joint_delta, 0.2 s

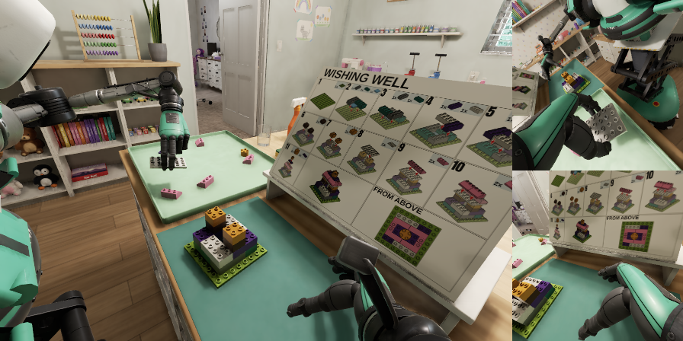R joints 92 108 -85 125 -52 33 -172, 463 -292 64, 0 70 -72, 100 0 0, 96, tips 15 -12 123, 21 106 124, 4 106 125, -13 107 122, -28 104 102. L joints 101 62 -73 99 126 -96 -66, 461 212 94, -15 5 -99, 37 93 -1, 59, tips 15 -10 125, 24 -84 126, 7 -84 126, -10 -42 56, -22 -42 51. Torso joints 104. Camera 222 -382 393, 63 62 -48, 72 -70 4

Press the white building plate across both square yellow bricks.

R500500500500501500500500 L503447509498500482469485t501485499i500507500m500508499r500500500l500500500
